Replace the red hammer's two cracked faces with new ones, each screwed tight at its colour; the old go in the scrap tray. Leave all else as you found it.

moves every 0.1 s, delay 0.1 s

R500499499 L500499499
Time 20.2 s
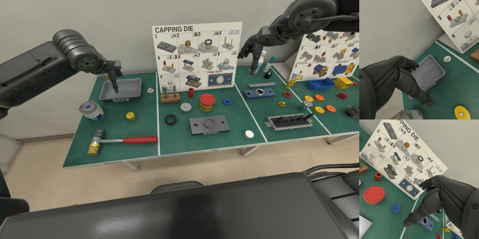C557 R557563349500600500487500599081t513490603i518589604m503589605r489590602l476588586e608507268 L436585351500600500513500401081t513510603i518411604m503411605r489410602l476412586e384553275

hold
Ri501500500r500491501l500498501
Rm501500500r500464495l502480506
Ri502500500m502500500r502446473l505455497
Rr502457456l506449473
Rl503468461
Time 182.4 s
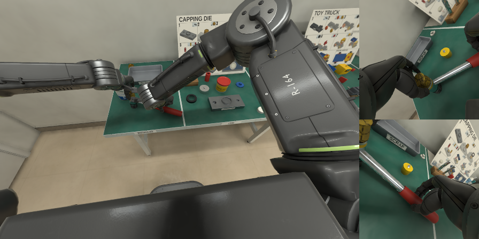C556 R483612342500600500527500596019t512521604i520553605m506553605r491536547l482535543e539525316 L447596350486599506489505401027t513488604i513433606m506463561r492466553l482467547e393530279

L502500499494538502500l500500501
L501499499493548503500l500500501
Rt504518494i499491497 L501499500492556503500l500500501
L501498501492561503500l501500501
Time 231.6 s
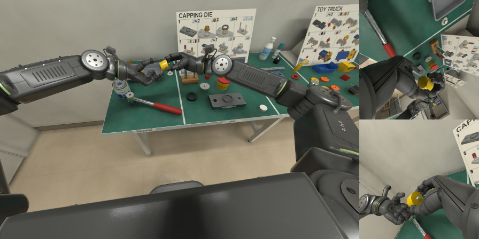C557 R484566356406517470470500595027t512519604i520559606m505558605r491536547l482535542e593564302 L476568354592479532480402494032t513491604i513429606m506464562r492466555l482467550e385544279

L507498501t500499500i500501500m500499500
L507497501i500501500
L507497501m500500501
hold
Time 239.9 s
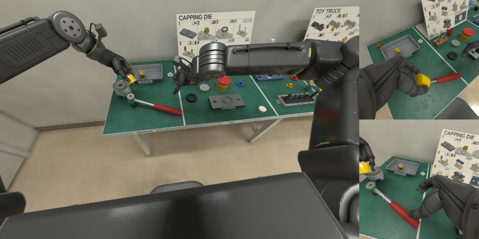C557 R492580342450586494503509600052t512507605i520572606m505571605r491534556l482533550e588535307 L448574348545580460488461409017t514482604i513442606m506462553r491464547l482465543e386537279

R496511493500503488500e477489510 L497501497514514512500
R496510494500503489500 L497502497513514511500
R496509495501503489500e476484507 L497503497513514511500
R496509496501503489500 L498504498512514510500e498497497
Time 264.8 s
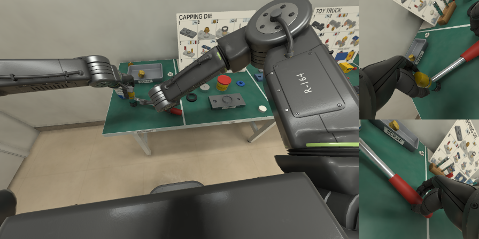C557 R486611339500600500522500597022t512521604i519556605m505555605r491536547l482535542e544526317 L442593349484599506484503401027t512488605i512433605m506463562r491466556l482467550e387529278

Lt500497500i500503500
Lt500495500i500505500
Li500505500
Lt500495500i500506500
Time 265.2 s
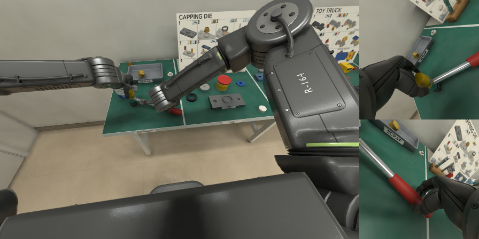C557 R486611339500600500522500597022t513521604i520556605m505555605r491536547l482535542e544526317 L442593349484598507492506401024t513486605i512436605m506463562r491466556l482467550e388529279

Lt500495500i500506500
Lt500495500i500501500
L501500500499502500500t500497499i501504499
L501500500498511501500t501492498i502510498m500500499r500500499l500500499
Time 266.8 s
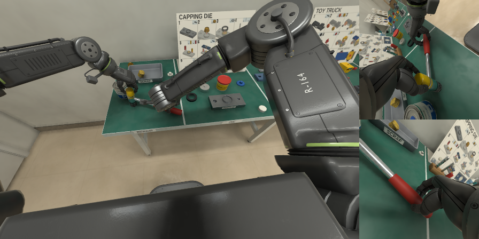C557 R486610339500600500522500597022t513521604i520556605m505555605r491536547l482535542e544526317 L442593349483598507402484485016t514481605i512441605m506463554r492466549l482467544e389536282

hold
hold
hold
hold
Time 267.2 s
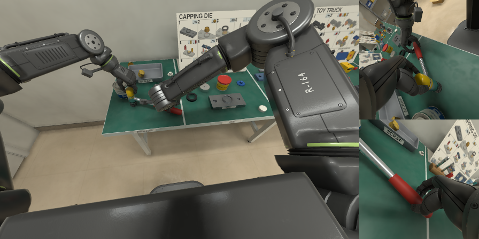C557 R486610339500600500522500597022t513521604i520556605m505555605r491536547l482535542e544525316 L442592348484598507402483510017t514481605i512442605m506462552r492465548l482466543e392537286

hold
Lt499489498i502510498r500499499l500499500
Lt500496499i501503499
Lt500501500i500499500r500501500l500501500
Lt500501500i500499500r500501501l500501500
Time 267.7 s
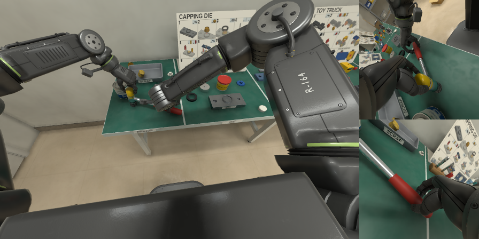C557 R486610339500600500522500597022t513521604i520556605m505555605r491536547l482535542e544525316 L442592348484598507402483511019t514483605i513441605m506462552r492465547l482466543e392537286

Lt500501500i500498500
Lt500502500i500497500
Lt500505500i500494500m500501502r500500501l500500501
Lt499505499m500501505r500500503l500500503
Lt499503499i500496500m500502506r500501503
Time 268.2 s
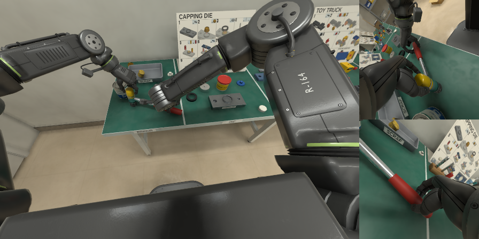C557 R486610339500600500522500597022t513521604i520556605m505555605r491536547l482535542e544525316 L442592348484598507402483511025t514487605i513436605m506462553r492466549l482467544e392537286

Lm500501506r500501503l501500504
L500499499500499500500t499499500m499500505r500500504
L500499499501493500500l500500503
L500499499502484499500r500499503
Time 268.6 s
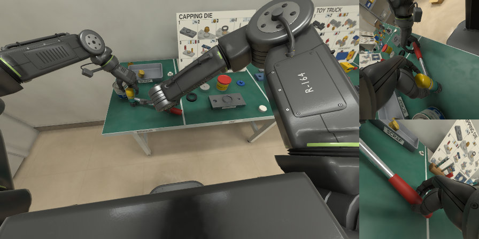C557 R486610339500600500522500597022t513521604i520556605m505555605r491536547l482535542e544525316 L442592348484598507402483510027t513488604i513434605m505464561r492467553l482467548e392537286

L500500499504475499500m500500501e487493487
L500500499506466498500
L500499499508457497500
R501503499 L500500499509448496500e486480478
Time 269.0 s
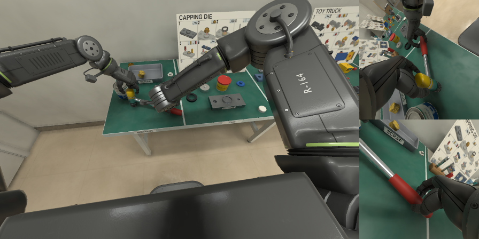C557 R486611339500600500522500597022t513521604i520556605m505555605r491536547l482535542e544526316 L442594348483598506403484482027t513488604i513433605m505464562r492466555l482467550e389537282

L501499499510443495500
L502499499510441495500
L503498498511440495500
R501502499 L503498499511441495500
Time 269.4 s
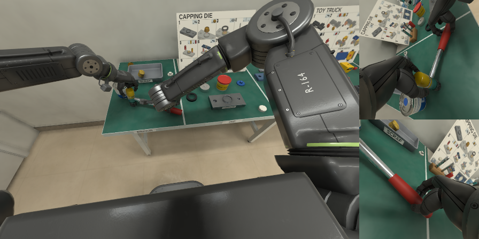C557 R486610339500600500522500597022t513521604i520556605m505555605r491536547l482535542e544525317 L441593349482598506431491428027t513488604i513433605m505464562r492466555l482467550e385529276

L503498500511446495500
L502498501510453496500
L501498501508468497500
hold
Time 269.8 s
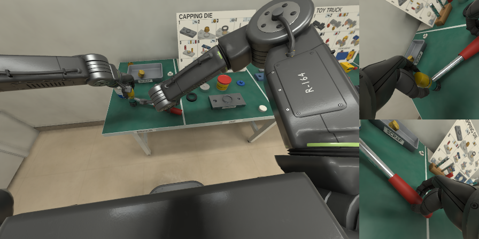C557 R486610339500600500522500597022t513521604i520556605m505555605r491536547l482535542e544525317 L442593349483598506480502402027t513488604i513433605m505464562r492466555l482467550e387526277

hold
Lt500497500i500503500
Lt500495500i500505500
Li500505500
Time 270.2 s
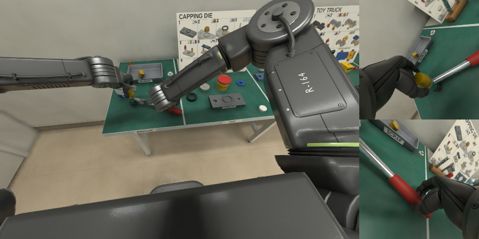C557 R486610339500600500522500597022t513521604i520556605m505555605r491536547l482535542e544525316 L442592349484598507490506401025t513487604i513435605m505464562r492466555l482467550e388526279

Lt500496500i500505500
Lt500496500i500505500
Li500505500
L501499499499501500500t500499500i500502500
L501500499498510501500t501495499i501506499m500500499r500500499e498497497
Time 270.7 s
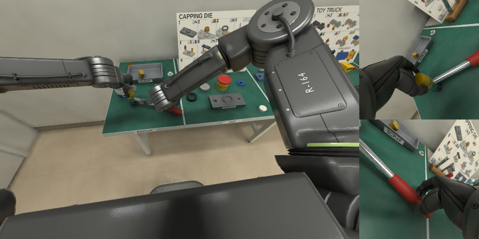C557 R486610339500600501522500597022t513521604i520556605m505555605r491536547l482535542e544525316 L442592349484598507490506401018t513482604i513439606m505464562r492466555l482467550e388526279

L501500499496522502500t501489498i502511497m500500497r500500497l501500498
L501500499494535503500t501487497i502514496
L501499499492545503500m500500497
L501499500492551503500t500487497i501514497m500500497r500500498l500500498
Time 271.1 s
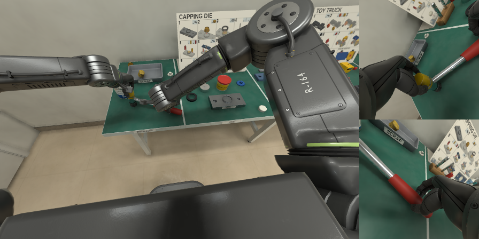C557 R486610339500600501522500597022t513521604i520556605m505555604r491536547l482535542e544525316 L442593349483598506472501404017t513481604i513441605m505464560r492466553l482467548e387526277

L501499501492553503500r500500498
L500499501492554502500t501487497m500500497r500500498l500500498
L500499501492555502500
L501499500491556502500t500487497m500500498r500500498l500499498
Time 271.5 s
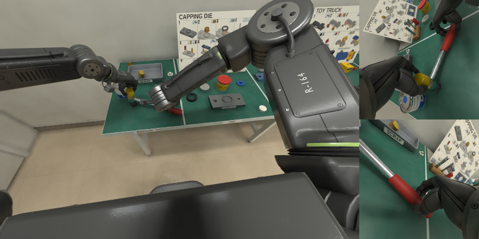C557 R486610339500600501522499597022t513521604i520556605m505555604r491536547l482535542e544525317 L442593349482598506426491433016t513481604i512441605m505463556r492466551l482467546e386528276

L501499499491555502500e517520524
R501503499 L502499499492550502500t498488497m500499498r499500498l500499498
L502499499493543502500
R501502499 L502499499495529501500
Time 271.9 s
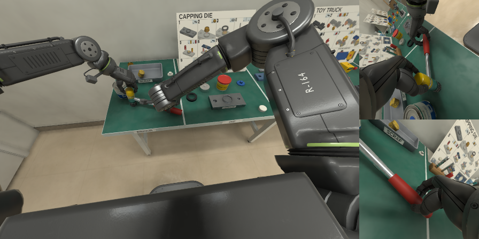C557 R486610339500600501522500597022t513521604i520556605m506555604r491536547l482535542e544525316 L441592348483598507402484486016t514480604i512440605m505463554r492466549l482466544e389534282

Lr500499499l500499499
hold
hold
L501499499500501501500
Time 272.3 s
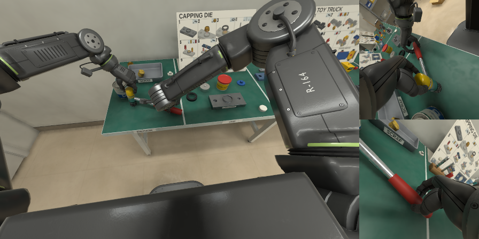C557 R486610339500600500522500597022t513521604i520556605m505555604r491536547l482535542e544525316 L442592348484599507402484511017t513481604i512441605m505463553r491465548l482465543e393536286

hold
Lt499490498i502510498r500499500
Lt500497499i501503499
Lt500501500i500499500r500501500
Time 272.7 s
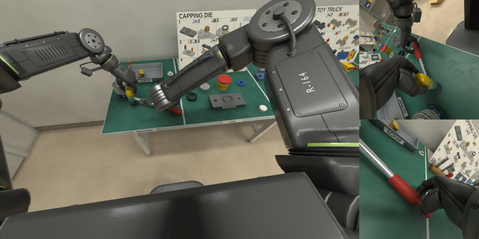C557 R486610339500600500522500597022t513521604i520556605m505555604r491536547l482535542e544525316 L442592348484598507402483512017t513481604i512441605m505463553r492465547l482465543e393536286

Lt500501500i500499500r500501500
Lt500502500i500498500
Lt500502500i500498500
Lt500505500i500494500m500500501r500500501l500501501
Lt499504500m500501505r500500503
Lm500501506r500501503l500502504
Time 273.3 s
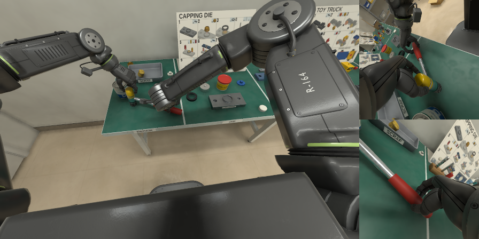C557 R486610339500600500522500597022t513521604i520556605m505555604r491536547l482535542e544525316 L442592348484598507402483512023t514485604i512437605m505463553r492465548l482465543e393536286

Lm500501506r500501505l500501503
R501503499 L501500499500499500500m500500504l501501505
L500500500501492499500m500500503r500500503
L500500500503484499500r500500502
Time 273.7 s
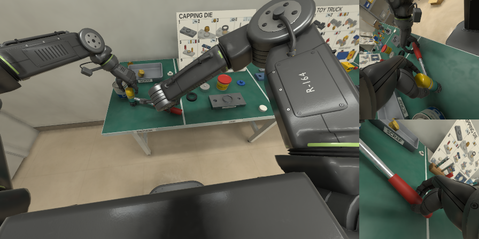C557 R486610339500600500522500597022t513521604i520556605m505555604r491536547l482535542e544525316 L442592348484598507402483512027t513488604i512434605m505464560r492467553l482467547e393536286

R500502499 L500500500505475498500l500500501e487492486
L501499499506467498500r500500501l500500501
L500499499507457497500
R501503499 L500499499509448497500
